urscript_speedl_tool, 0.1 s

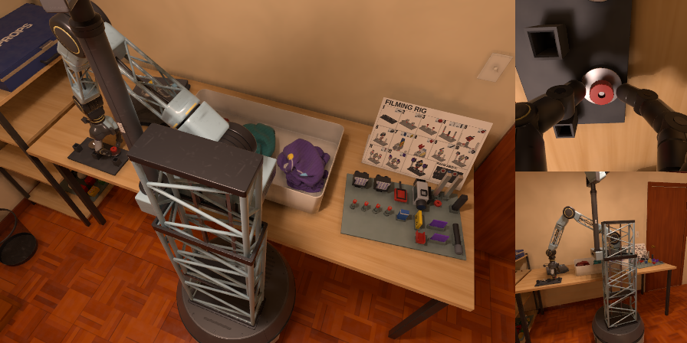R -651 1135 1005, 0 100 1, 46 0 89, 34, tips 0 -30 176, 30 123 159, 0 28 178, -30 124 158. Base. Camera 1181, 0 79 61, 100 0 0

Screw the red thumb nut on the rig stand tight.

speedl(in_tool([-0.004, -0.004, 0.002, 0.01, -0.03, -1.66]), a=5)
rq_move(197)
set_thumb([0.000, 0.000, 0.000])
set_index([0.000, 0.000, 0.000])
set_middle([0.000, 0.000, 0.000])
set_ring([0.000, 0.000, 0.000])
set_base([0.000, 0.000, 0.00])
